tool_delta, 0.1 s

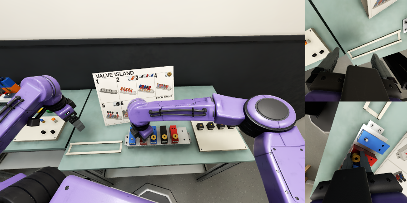R -46 529 240, 0 100 1, -67 -1 74, 23. L -359 464 283, 0 100 0, 84 0 -54, 92. Base. Head 14 49. Camera 611, 0 75 66, 100 0 0

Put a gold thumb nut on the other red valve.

R501499503501500564490 L500499500
